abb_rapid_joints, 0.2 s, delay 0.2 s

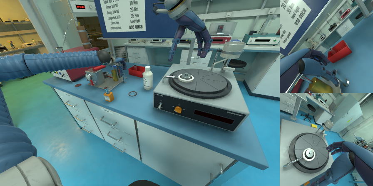R joints 144 10 -103 100 -75 105 -50, 597 99 302, 0 0 -100, 64 -77 0, 116, tips 12 -19 141, 23 117 141, 6 117 143, -11 112 137. L joints -18 104 25 115 50 -45 65, 738 555 105, 35 6 -94, -92 -16 -35, 60, tips 15 -4 143, 23 -79 142, 6 -79 142, -10 -79 137. Torso joints 229. Camera 143 49 434, 69 42 -59, 47 -88 -7
T_ROB_R: MoveAbsJ [143.9,10.4,-103.4,100.3,-74.7,104.7,-50.4], vmax, fine, tool0;
T_ROB_R: g_MoveTo 116.2;
T_ROB_R: Set_thumb [12.0,-18.5,141.2];
T_ROB_R: Set_index [23.3,116.9,140.7];
T_ROB_R: Set_middle [6.2,117.3,142.8];
T_ROB_R: Set_ring [-10.5,111.6,137.4];
T_ROB_L: MoveAbsJ [-17.5,104.5,25.3,114.8,50.3,-45.2,65.0], vmax, fine, tool0;
T_ROB_L: g_MoveTo 59.6;
T_ROB_L: Set_thumb [15.1,-4.2,143.4];
T_ROB_L: Set_index [22.8,-78.7,142.1];
T_ROB_L: Set_middle [5.9,-79.0,142.3];
T_ROB_L: Set_ring [-10.1,-78.7,137.2];
Set_torso [229.2];

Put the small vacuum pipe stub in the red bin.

T_ROB_R: Set_thumb [11.9,-18.5,141.4];
T_ROB_R: Set_index [23.2,116.8,140.7];
T_ROB_R: Set_middle [6.3,117.1,142.8];
T_ROB_R: Set_ring [-10.6,111.5,137.5];
T_ROB_L: MoveAbsJ [-22.1,103.9,25.0,115.5,43.0,-43.3,70.6], vmax, fine, tool0;
T_ROB_L: g_MoveTo 53.2;
T_ROB_L: Set_thumb [15.1,-5.3,143.4];
T_ROB_L: Set_index [22.8,-77.2,141.5];
T_ROB_L: Set_middle [5.9,-77.0,142.3];
T_ROB_L: Set_ring [-10.1,-77.8,137.2];
